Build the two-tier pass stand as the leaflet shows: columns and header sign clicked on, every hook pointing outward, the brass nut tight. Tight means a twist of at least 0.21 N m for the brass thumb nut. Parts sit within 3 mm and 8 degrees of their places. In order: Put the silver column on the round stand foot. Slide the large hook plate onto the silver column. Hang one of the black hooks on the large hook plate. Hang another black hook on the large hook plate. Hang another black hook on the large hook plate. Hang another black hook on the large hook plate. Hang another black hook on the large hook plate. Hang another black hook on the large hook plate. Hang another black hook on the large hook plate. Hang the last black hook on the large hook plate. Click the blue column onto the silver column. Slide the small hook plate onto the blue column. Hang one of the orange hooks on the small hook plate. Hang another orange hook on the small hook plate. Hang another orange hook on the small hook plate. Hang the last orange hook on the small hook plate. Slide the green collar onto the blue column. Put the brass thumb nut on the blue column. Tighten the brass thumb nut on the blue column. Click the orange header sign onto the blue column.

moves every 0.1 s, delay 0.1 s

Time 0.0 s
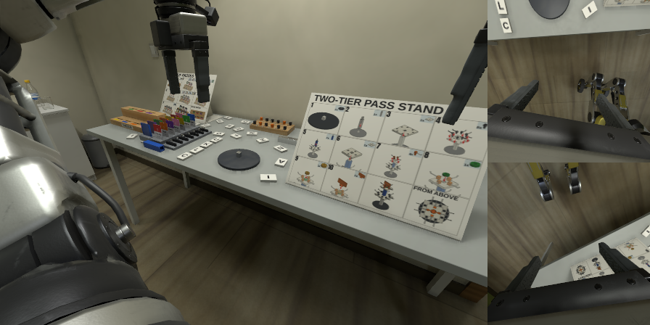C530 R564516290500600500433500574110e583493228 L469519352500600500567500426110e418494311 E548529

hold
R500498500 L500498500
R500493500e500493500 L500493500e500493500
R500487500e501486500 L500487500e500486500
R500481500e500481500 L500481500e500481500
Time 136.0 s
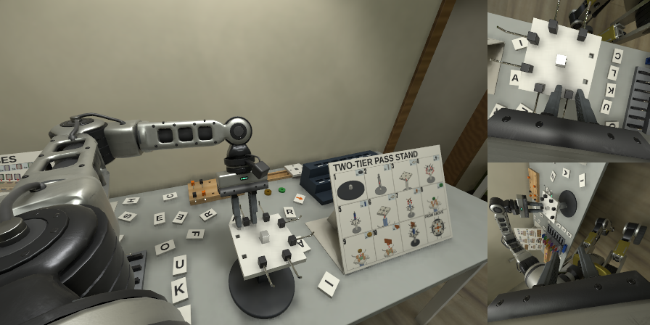C530 R564538252441571539559571461036e603514160 L499588332510594467405500470026e423536332 E548529

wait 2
L500494500
L499488502500498501500
L498483511501492503500
L497482522502484506500
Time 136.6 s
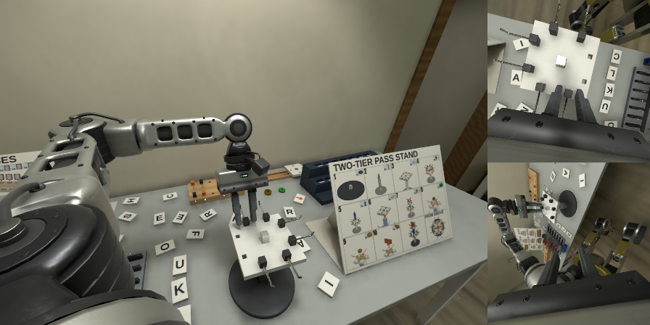C530 R564538252441571539559571461036e603514160 L499586333510594467405499469026e423536332 E548529

L495486537504473510500
L493492550505463513500
L491496557506457513500
L490498560506454513500e513495506
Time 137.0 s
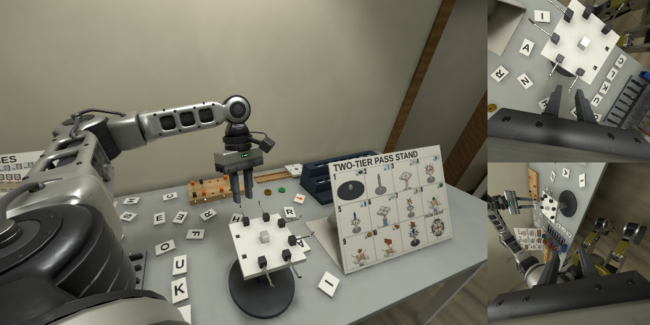C530 R564538252441571539559571461036e603514160 L497580348508597475424490435026e426535334 E548529

L490498561507453511500e516493507
L490499560508453510500e518493508
L487503557509453508500
L481508553510453506500
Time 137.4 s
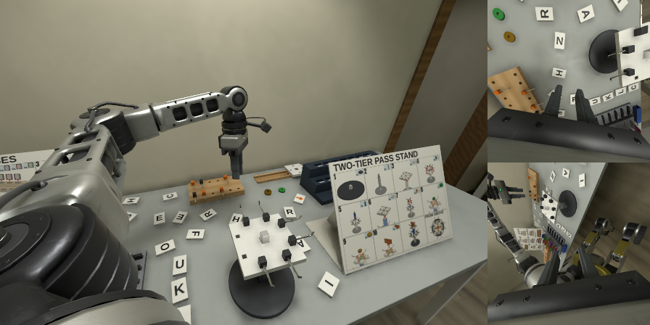C530 R564538252441571539559571461036e603514160 L492579373504599489486490402026e432533337 E548529

L473517547510453504500
L468525542511453503500
L463529539511453501500
L462531537512453499500
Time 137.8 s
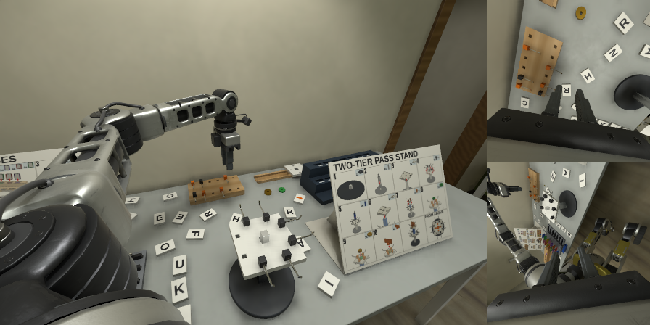C530 R564538252441571539559571461036e603514160 L481585394499600504554504416026e434534338 E548529

L461531537513453497500
L461531537513453495500
L461531536513454493500
L463531534513456493500e504506501
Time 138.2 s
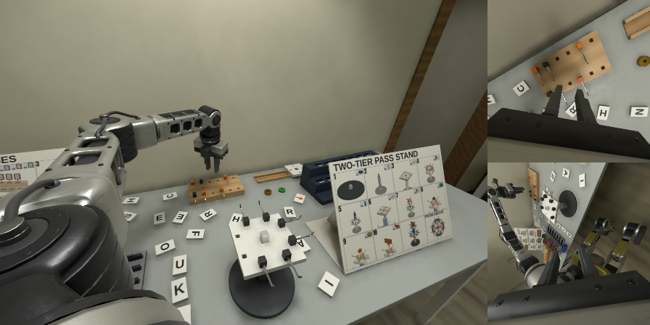C530 R564538252441571539559571461036e603514160 L465598410494598519595511472026e432537337 E548529

L470530529512464493500
L478527522509474495500
L487523512505485497500
L495516505503494499500
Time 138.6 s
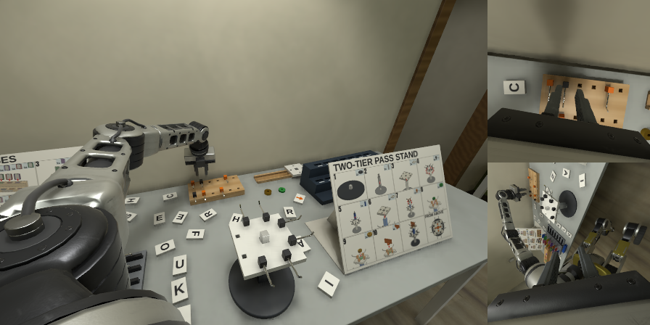C530 R564538252441571539559571461036e603514160 L452610422490595530596502527026e436541338 E548529

L499508501
hold
hold
L499500500
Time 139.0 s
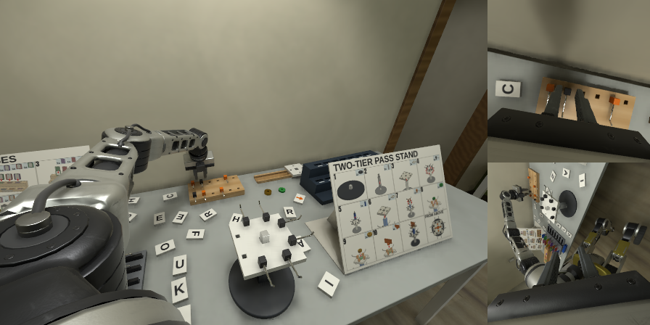C530 R564538252441571539559571461036e603514160 L450615423489594532595500532026e437543339 E548529

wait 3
L500503500
L500507500
L500510500
L500512501
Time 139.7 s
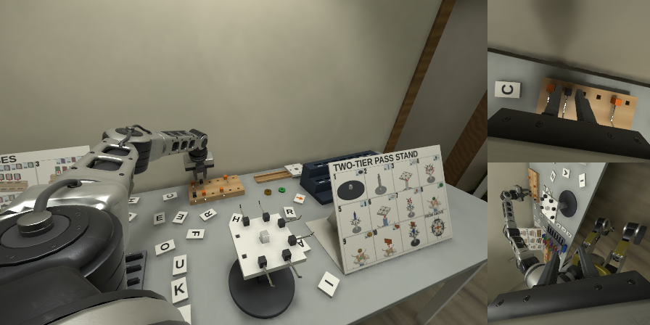C530 R564538252441571539559571461036e603514160 L450616423489594532595500532026e437544339 E548529

L500510501
L501508500
L500504500
hold
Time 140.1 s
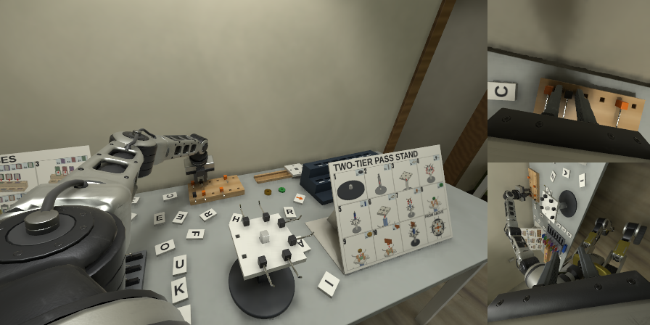C530 R564538252441571539559571461036e603514160 L450620423489594532595500532026e439546339 E548529

hold
hold
L500500500500499499474
hold
L500500500500500500500
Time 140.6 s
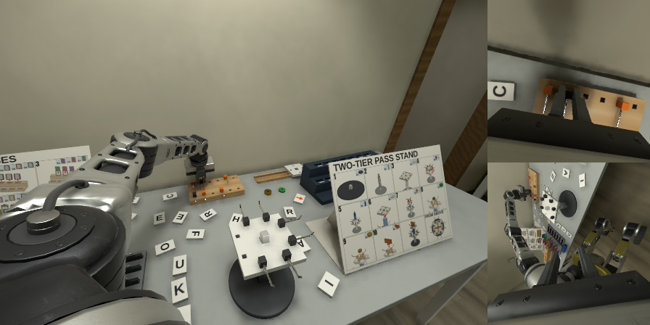C530 R564538252441571539559571461036e603514160 L450621423490594532595499532013e439546339 E548529

L500500500
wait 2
L500494500
L500487499
L499478496500500499500
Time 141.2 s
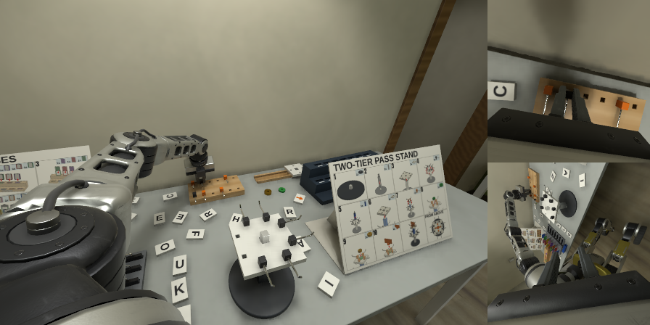C530 R564538252441571539559571461036e603514160 L450620423490594532595500532013e439545339 E548529

L499470492499501497500
L497464483498502494500
L496462474497503490500
L495461467496504487500
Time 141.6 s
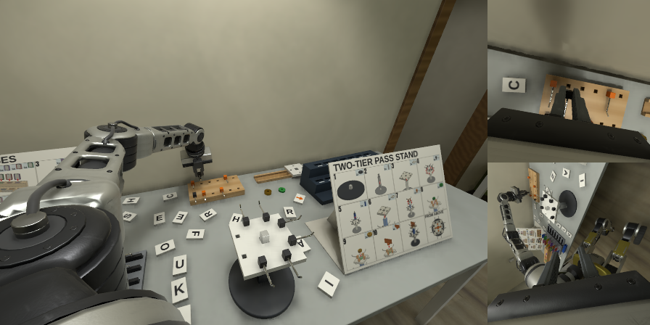C530 R564538252441571539559571461036e603514160 L450608419494595531595496531013e429540336 E548529

L494461463496505486500
L494462462496504486500
L495465465495504487500e470500473
L497474474496504490500e480502480
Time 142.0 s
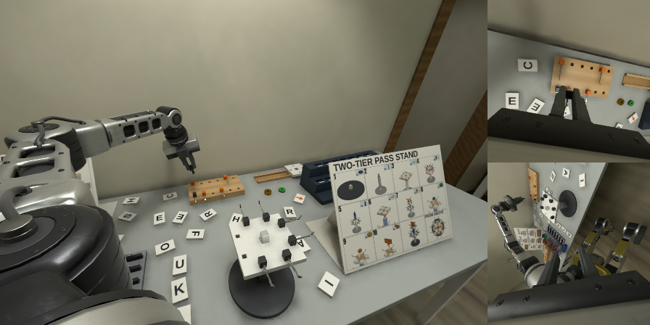C530 R564538252441571539559571461036e604514160 L447591404514595527594478526013e411536323 E548529

L498484483497502493500e488502487
L499492492498501496500e495500494
Le499500498
L500500500
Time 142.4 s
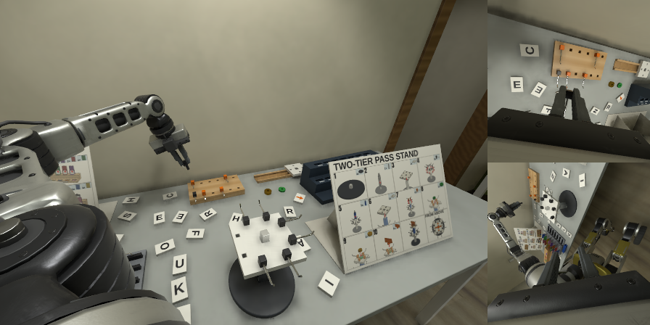C530 R564537252441571539559571461036e603513161 L446582396526594522592469523013e405536317 E548529

hold
B500500499
B503500492
B508500480
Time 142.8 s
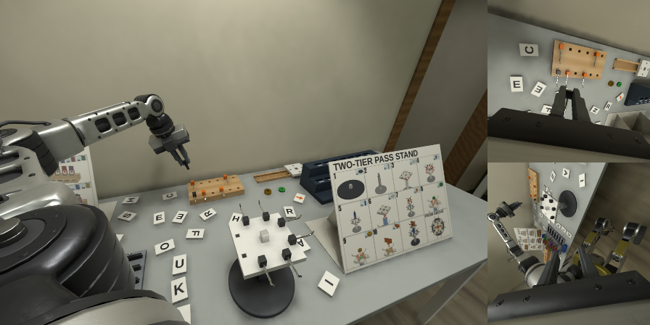C530 R564537252441571539559571461036e604513161 L446582396526594522592469523013e405536317 E548529

R501500500 L502500501 B514500466
B518499452
L502500500 B522499441
R501500499 B525498434
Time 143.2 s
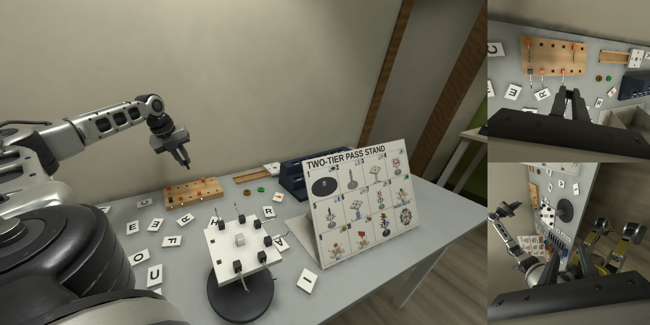C530 R564537252441571539559571461036e604513162 L447582396526594522592469523013e403536314 E548529

L501500500 B527498429
B528498427
L501500500 B527498428
L500500500501500500500 B525498433
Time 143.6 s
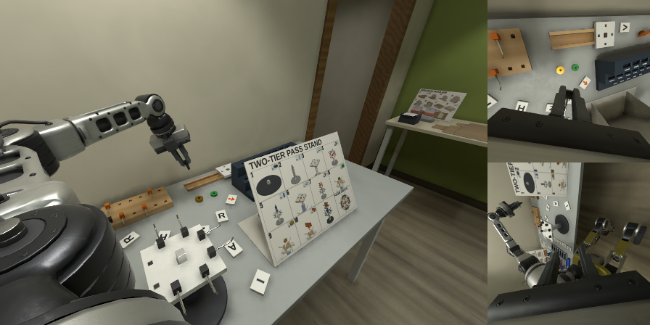C530 R564537252441571539559571461036e604514162 L447582396526594522592469523013e402536314 E548529

B523499440
B519500450
B514500462
R499500500 L498500500 B509499476
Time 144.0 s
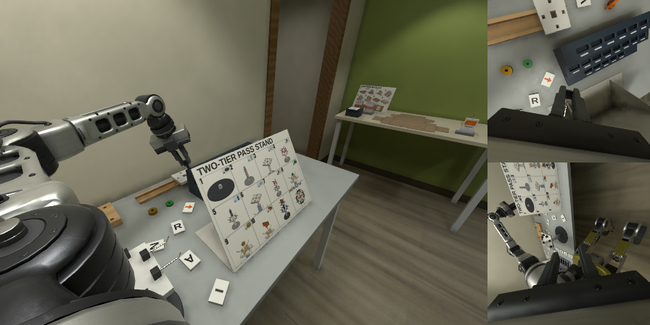C530 R564537252441571539559571461036e603514161 L447582396526594523592469523013e403536315 E548529

B503499490
R499500501 L498500499 B495500500
B485500503
B474500504
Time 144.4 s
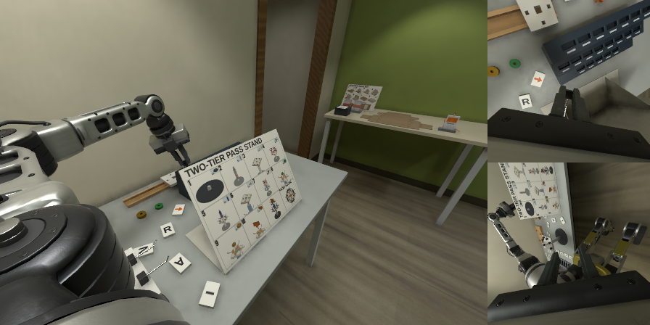C530 R563538252441571539559571461036e604513161 L446582396526594523592469523013e406536317 E548529

B464500506
B455500507
L499499500 B448500508
B442500509
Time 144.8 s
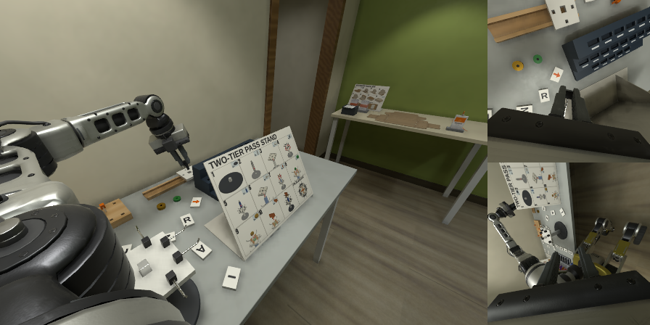C530 R563537252441571539559571461036e605513162 L446582396526594523592469523013e408536318 E548529

B437499510
B434499511
B433499511
B433500511
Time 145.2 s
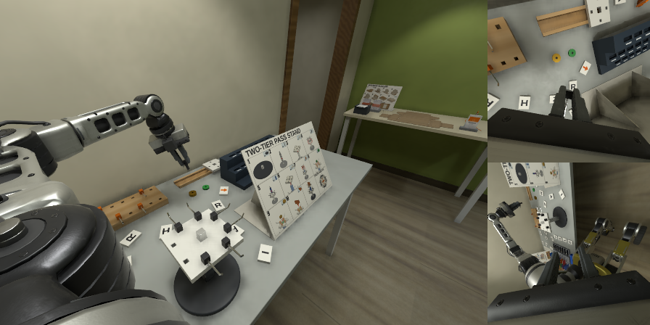C530 R564537252441571539559571461036e606513163 L446582396526594523592469523013e408536319 E548529

B435500510
B439499510
B445499509
B452500508
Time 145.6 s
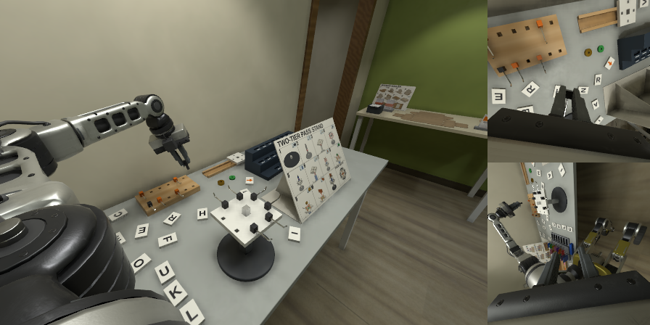C530 R564537252441571539559571461036e606513162 L446582396526594523592469523013e408536319 E548529

B459500506
B468500505
B479500503
B490500502
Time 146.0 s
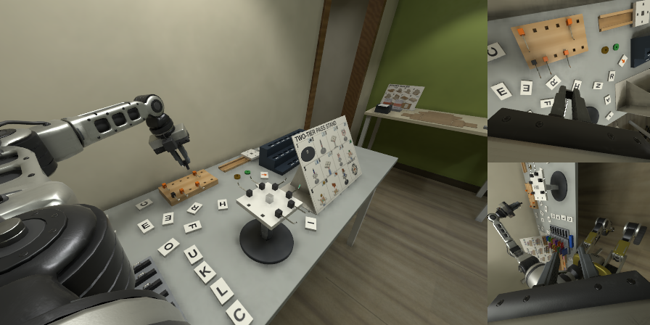C529 R564537252441571539559571461036e605513161 L447582396526594523592468523013e407536318 E548529

hold
hold
hold
hold
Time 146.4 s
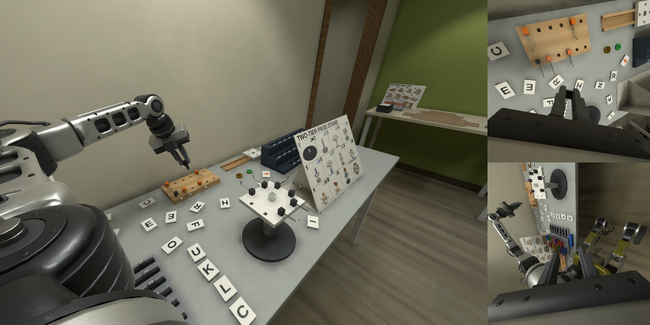C530 R564537252441571539559571461036e603513160 L446582396526594523592469523013e405536316 E548529

L501500499
L507498495501503501500
L514495488502507502500
L524491479503512503500
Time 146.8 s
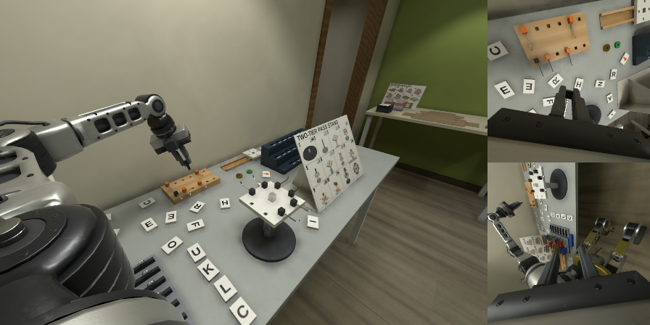C530 R564537252441571539559571461036e603513160 L449582394526594523593469520013e405536316 E548529

L534488471504516504500
L541488466505519504500
L543489465505520504500
L544493464505520505500
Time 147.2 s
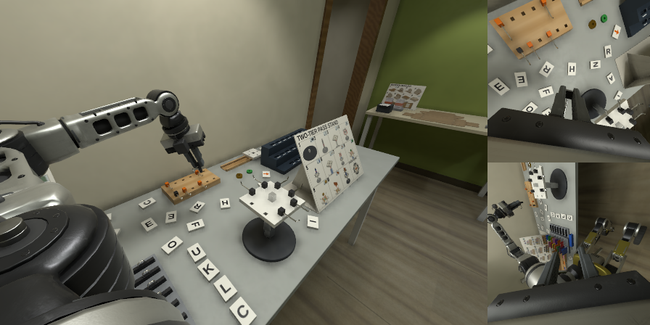C530 R563537252441571539559571461036e603513161 L464577382526594523597475494013e403536314 E548529

L545497463505520505500
L545499463505521505500
L545500463505521505500
L545500464505520505500
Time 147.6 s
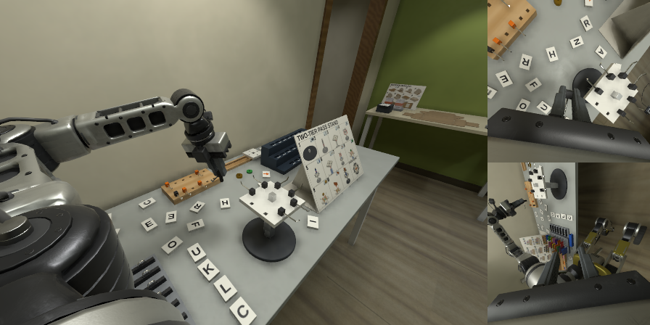C530 R564537252441571539559571461036e603513161 L483575366525594523592484463013e406535318 E548529

L544500463505520504500
L544500463505520504500
L542502465505519505500
L535507472504516504500
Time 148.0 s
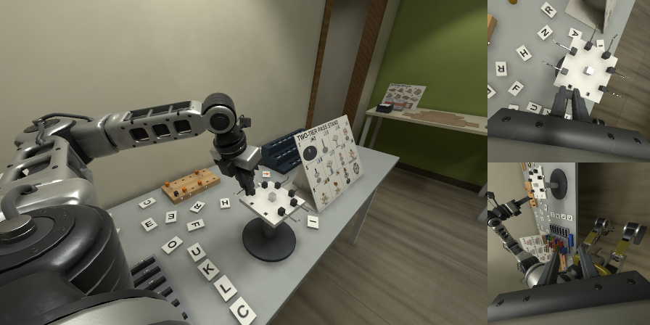C530 R564537252441571539559571461036e604513161 L502575350525594523577495437013e416535327 E548529

Re500500501 L526511479503512502500e523499514
L514512488501507501500
L505509495
L501507499500501500500
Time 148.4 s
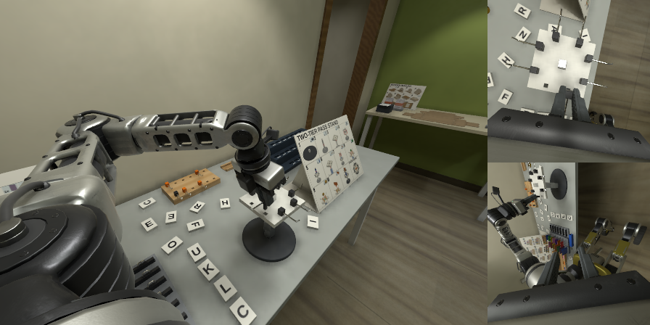C530 R564537252441571539559571461036e603513161 L512580343525594523567500426013e426536334 E548529

hold
hold
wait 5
L501502500
L501504500
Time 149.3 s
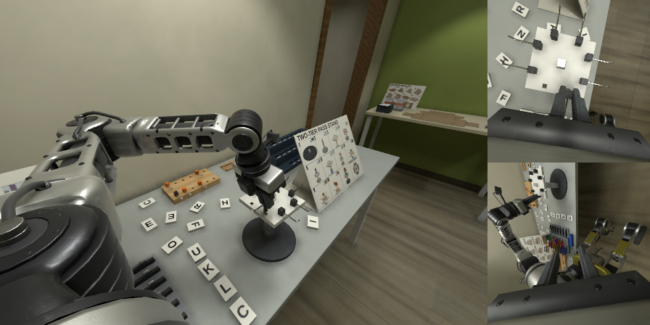C530 R564537252441571539559571461036e603513161 L512581343526594523567500425013e426536334 E548529

L500506500
L500506500
L500506500
L500504500
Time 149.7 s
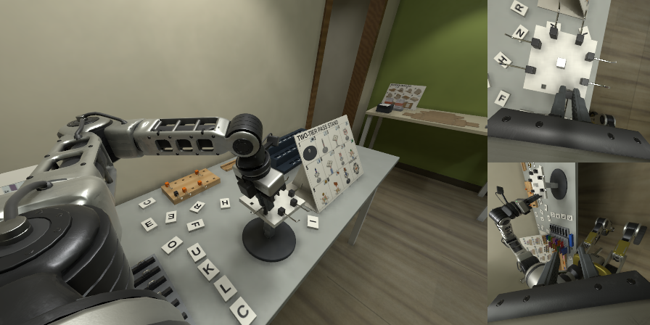C530 R564537252441571539559571461036e603513161 L512583343526594523567500425013e426536334 E548529

L500502500
hold
hold
L500505500
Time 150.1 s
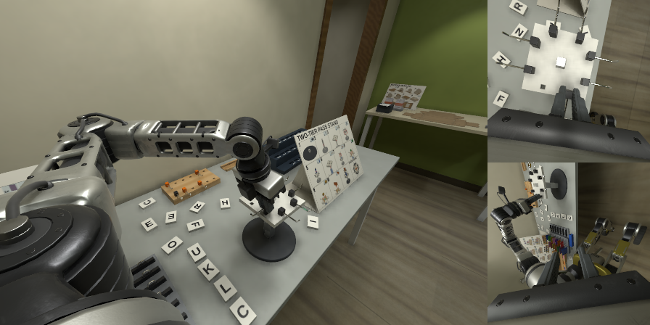C530 R564537252441571539559571461036e603513161 L512584343526594523567500425013e426536334 E548529

L500509500
L500508500
L500505500
hold
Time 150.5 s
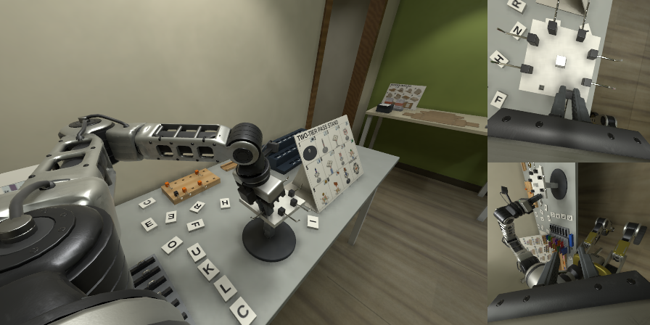C530 R564537252441571539559571461036e603513161 L512587343526594523567500425013e426537334 E548529

L500501500
hold
hold
hold
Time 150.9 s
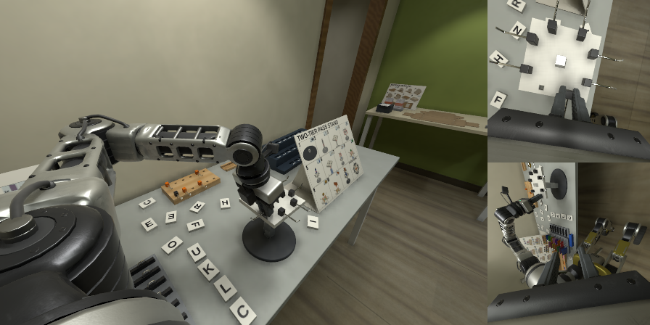C530 R564537252441571539559571461036e603513161 L512587343526594523567500425013e426537334 E548529

L500500500500500500515
L500500500500500500513
hold
L500500500
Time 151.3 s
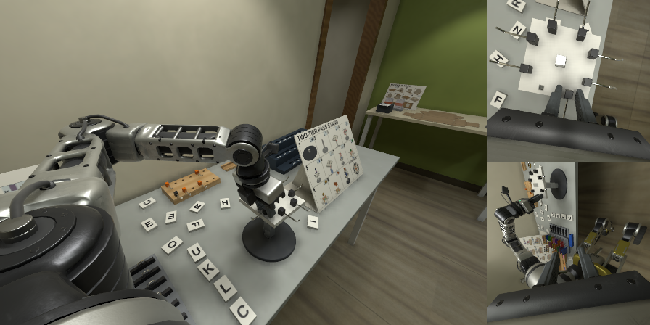C530 R564537252441571539559571461036e603513161 L512587343526594523567500425026e426537334 E548529

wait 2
L500494500
L498488501500499500500
L492484506499496500500
L483483512497492500500
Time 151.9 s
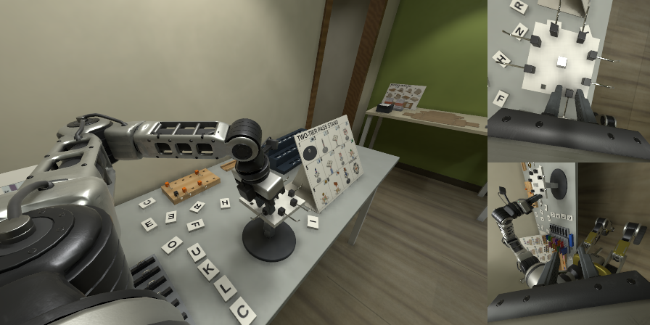C530 R564537252441571539559571461036e603513161 L511584343525594523568500426026e426537334 E548529

L471487521494486500500
L461494528492481499500
L455499533492479499500
L453500534492478500500
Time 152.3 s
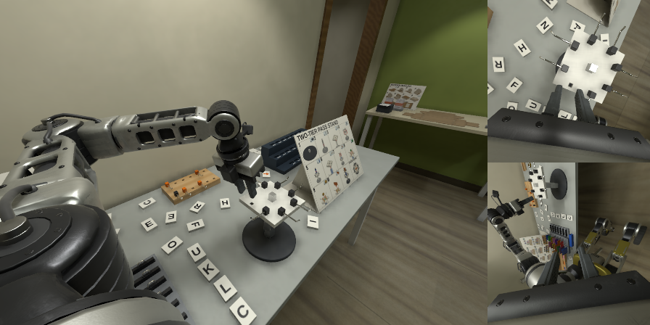C530 R564537252441571539559571461036e603513161 L498580353522596519582493444026e417536328 E548529

L453500534492477500500
L453501534493476500500
L452501534493476501500
L452501534493477501500e494501495
